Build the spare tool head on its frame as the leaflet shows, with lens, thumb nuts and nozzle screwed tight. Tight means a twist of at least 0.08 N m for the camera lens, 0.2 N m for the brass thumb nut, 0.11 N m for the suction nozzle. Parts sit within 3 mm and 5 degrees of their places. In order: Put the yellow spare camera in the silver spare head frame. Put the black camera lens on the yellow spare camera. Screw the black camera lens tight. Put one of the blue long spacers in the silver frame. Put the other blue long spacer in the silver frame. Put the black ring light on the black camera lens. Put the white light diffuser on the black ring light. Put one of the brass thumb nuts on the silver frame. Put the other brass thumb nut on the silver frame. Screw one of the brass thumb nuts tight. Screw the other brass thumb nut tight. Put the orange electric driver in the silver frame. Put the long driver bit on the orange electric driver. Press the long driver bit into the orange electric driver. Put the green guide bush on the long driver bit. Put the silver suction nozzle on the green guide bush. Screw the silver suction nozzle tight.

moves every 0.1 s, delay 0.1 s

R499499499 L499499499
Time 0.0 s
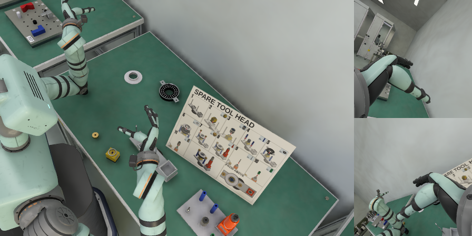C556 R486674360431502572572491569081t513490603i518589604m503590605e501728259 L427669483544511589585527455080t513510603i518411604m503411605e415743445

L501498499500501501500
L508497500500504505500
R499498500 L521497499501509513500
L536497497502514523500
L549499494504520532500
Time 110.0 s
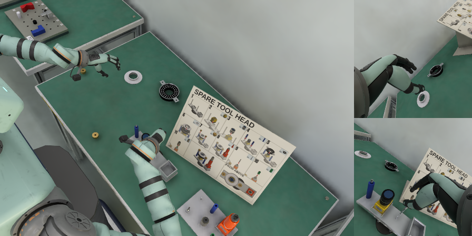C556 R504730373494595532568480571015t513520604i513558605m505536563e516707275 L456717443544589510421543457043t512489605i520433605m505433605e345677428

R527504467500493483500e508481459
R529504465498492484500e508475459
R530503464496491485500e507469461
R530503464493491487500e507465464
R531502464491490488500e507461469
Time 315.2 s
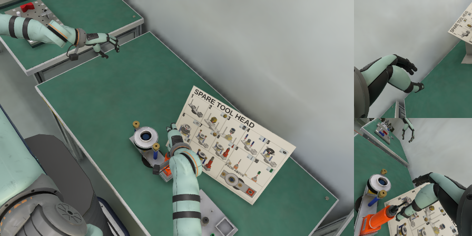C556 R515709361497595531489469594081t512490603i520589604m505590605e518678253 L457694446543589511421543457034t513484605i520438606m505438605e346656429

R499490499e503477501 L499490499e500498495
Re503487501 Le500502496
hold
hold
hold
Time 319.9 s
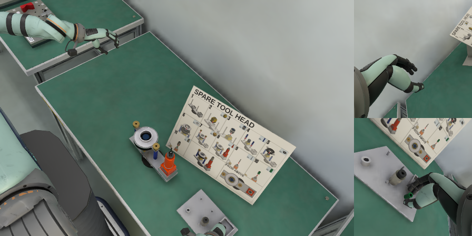C556 R557763299500600500576500565022t513522605i520556606m505557606e496685235 L457690446543589511421544457034t513484605i520438606m505438605e346655427

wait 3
Rt500505500i500494500m500495500
hold
R499499498t500505500i500494500m500494500
Rt500506500i500493500m500494500
Rt500505500i500494500m500495500
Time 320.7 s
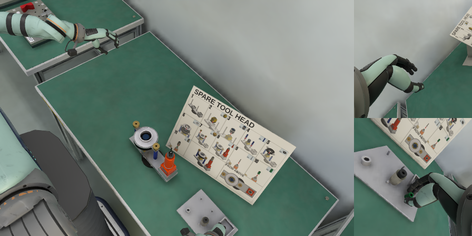C556 R557764299500600500576500565013t513526605i520551606m505552606e496685235 L457690446543589511421544457034t513484605i520438606m505438605e346655427

R500498500t500505500i500493500m500494500
Rt500503499i499497499m500498499
Rt501507497i499496498m500497498
Rt501509497i498496498
Ri499498498
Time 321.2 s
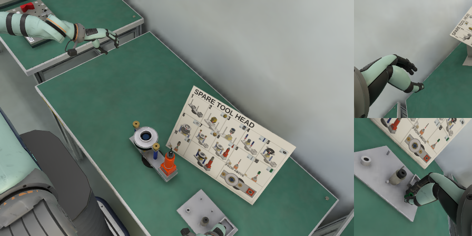C556 R557763299500600500576500565006t512528605i520545606m505548606e496685236 L457690446543589511421544457034t513484605i520438606m505438605e346655427

Rt502508498i499500499
Rt502507498i500500499m500499499
Ri500500499
Ri500500498
hold
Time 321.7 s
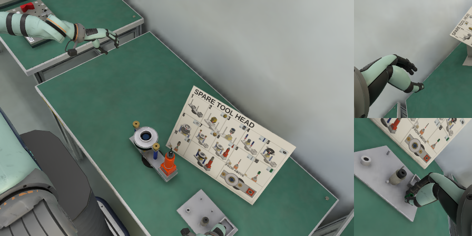C556 R557764299500600500576500565006t512528605i520545606m505548605e496685236 L457690446543589511421544457034t513484605i520438606m505438605e346655427

R499497499
R499493499
R499487500
R498481503i499496499m500497499
R494477507
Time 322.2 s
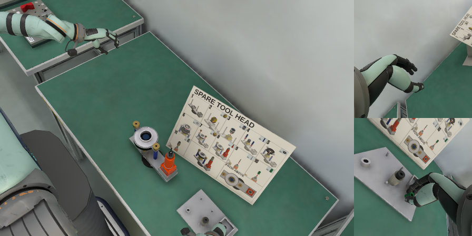C556 R557761299500600500576500565006t513529604i520547605m505549605e496684234 L457690446543589511421544457034t513484605i520438606m505438605e346655427

R490473513
R486469520
R481467527t501507498i499496499
R479466531m500496499
R477466534
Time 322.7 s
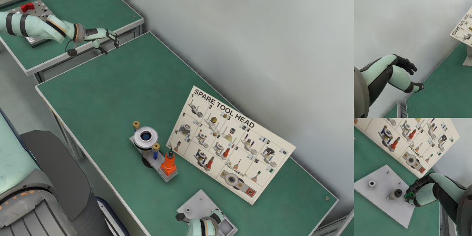C556 R551746308500600500576500565006t513529604i520547605m505548605e495684232 L457690446543589511421544457034t513484605i520438606m505438605e346655427

R476466535
R476466534
R476465534
R476466535
R476466535
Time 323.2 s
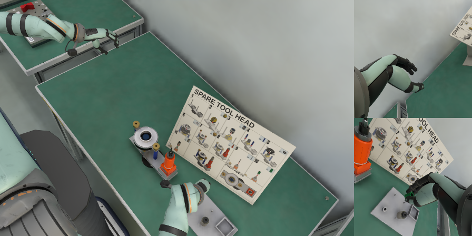C556 R538728326500600500576500565006t513529604i520547606m506548606e496688241 L457690446543589511421544457034t513484605i520438606m505438605e346655427

R476466534
R476466534
R477466533
R478470530
R481475526
